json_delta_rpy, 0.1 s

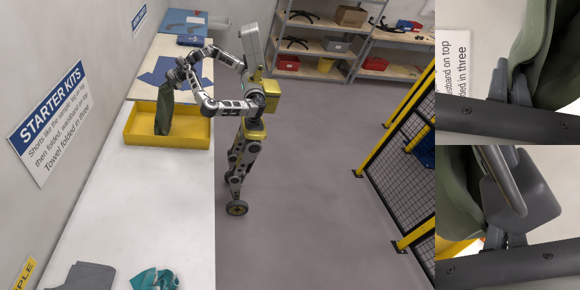R 573 -47 1256, 79 19 -58, 60 -6 80, 4. L 618 67 1229, 80 -2 -60, -60 5 -80, 4. Base. Camera 379 1373 2010, -8 -72 -68, -99 2 11

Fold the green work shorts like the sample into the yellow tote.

{"right": {"position": {"x": -8.7, "y": 1.8, "z": -3.6}, "rotation": {"roll": 0.1, "pitch": 0.8, "yaw": 0.0}, "grip": 0.01}, "left": {"position": {"x": -9.4, "y": 1.1, "z": -4.3}, "rotation": {"roll": -0.2, "pitch": 0.6, "yaw": -0.1}, "grip": 0.04}}
